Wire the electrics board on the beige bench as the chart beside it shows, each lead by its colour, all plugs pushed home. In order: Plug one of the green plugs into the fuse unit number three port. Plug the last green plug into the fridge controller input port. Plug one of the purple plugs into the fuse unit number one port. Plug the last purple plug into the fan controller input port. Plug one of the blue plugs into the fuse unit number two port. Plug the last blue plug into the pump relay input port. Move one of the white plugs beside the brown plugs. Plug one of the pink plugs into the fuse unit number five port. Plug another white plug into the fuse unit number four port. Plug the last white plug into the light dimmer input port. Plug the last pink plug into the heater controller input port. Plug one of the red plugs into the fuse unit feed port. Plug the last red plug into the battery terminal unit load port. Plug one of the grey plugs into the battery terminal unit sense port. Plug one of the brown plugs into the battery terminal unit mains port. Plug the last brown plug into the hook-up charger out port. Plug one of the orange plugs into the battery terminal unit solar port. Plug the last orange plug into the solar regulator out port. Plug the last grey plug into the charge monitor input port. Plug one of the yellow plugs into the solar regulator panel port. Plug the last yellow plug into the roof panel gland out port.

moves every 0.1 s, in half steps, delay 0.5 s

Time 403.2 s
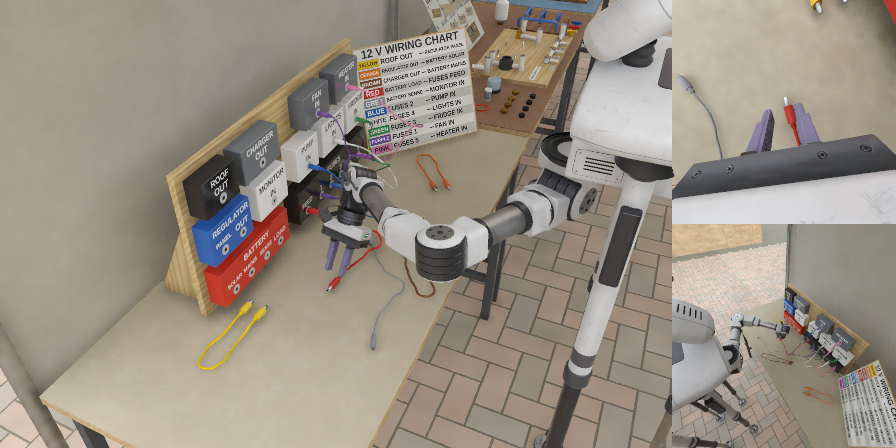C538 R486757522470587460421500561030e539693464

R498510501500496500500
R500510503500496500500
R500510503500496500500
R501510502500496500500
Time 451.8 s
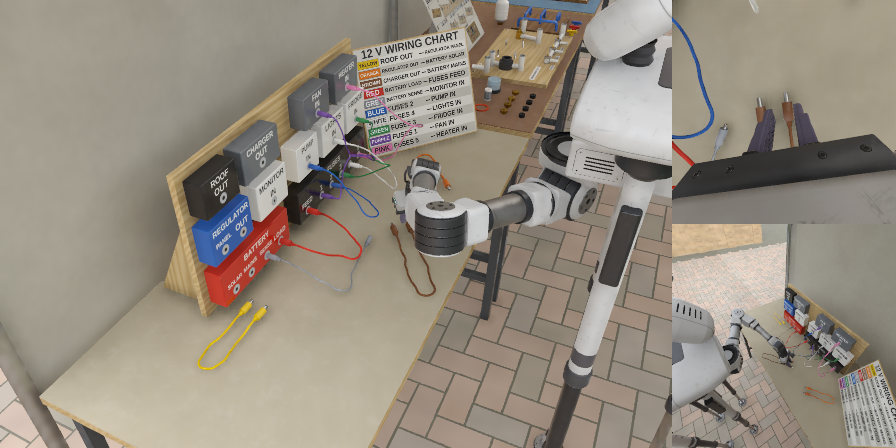C538 R536759578490590542597500524027e538681467

R502512503500508500500
R503510500500508500500
R503510500501506502500
R501510502501506502500
R501512502
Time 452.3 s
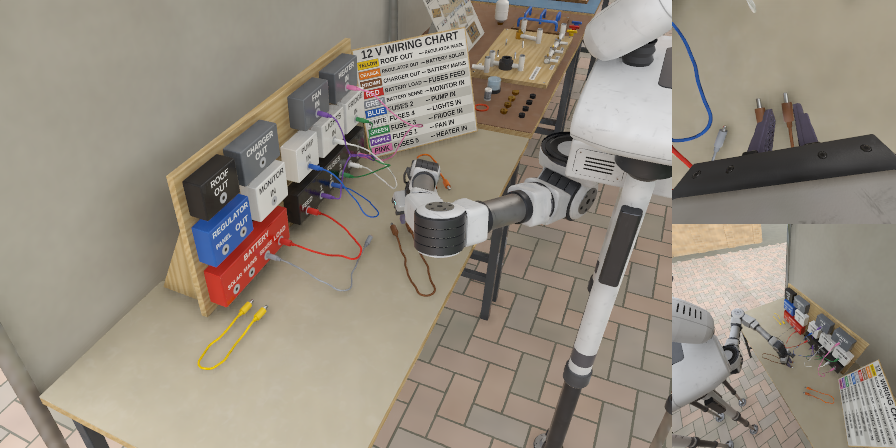C538 R536761578490590542597500522027e538681467

R502512499
R502512499e499516498
R501512502
R501512502
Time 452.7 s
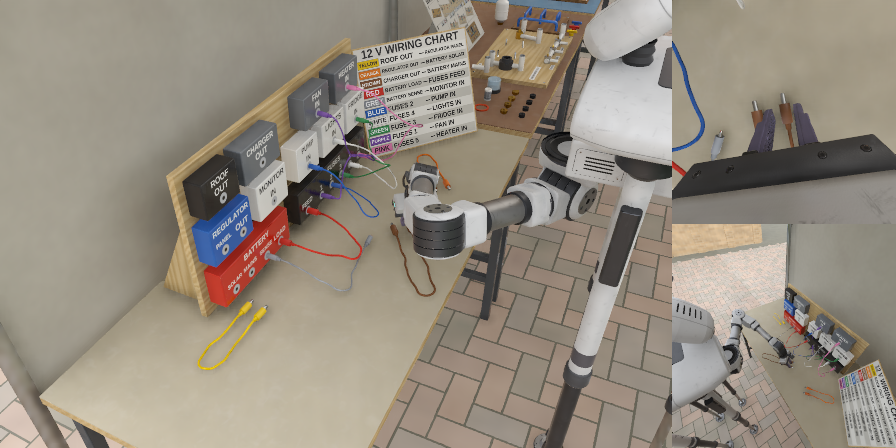C538 R536763579492590543599500517027e538683467

R500510500
hold
R500502500
R500502500
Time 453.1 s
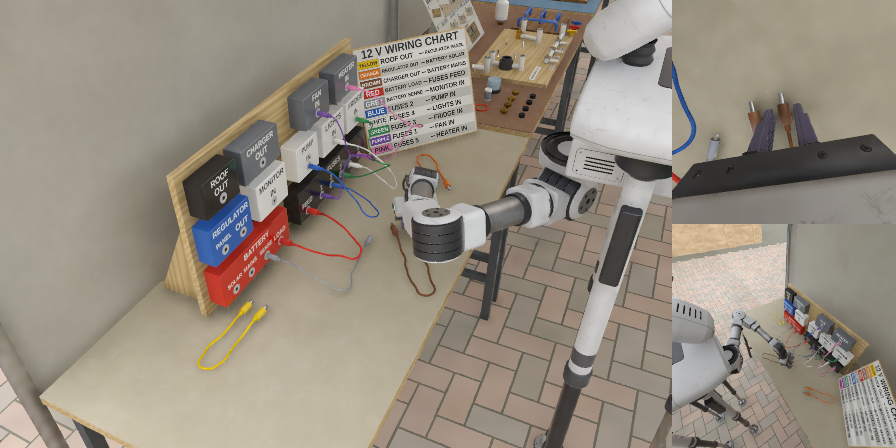C538 R536765579493590543599500516027e537685467

hold
R500502500
R500502500
R500502500
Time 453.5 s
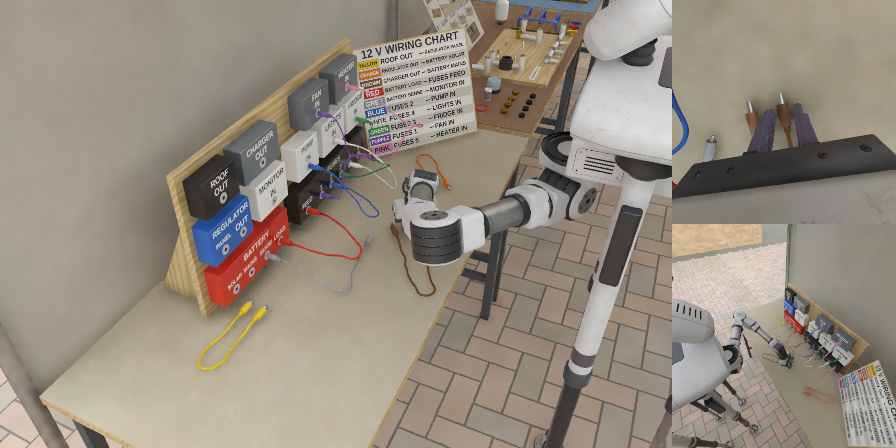C538 R536767579493590543599500516027e537686467

R500502500
R500502500
hold
R500504500
